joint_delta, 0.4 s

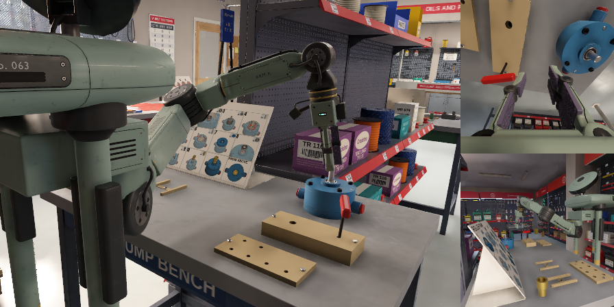R joints -26 114 67 94 -114 -98 -2, 661 -249 184, 10 -18 -98, 96 27 5, 40. Torso joints 593. Base. Camera -161 -561 399, 78 58 -24, 61 -79 3

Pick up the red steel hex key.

R504509488556536515281502
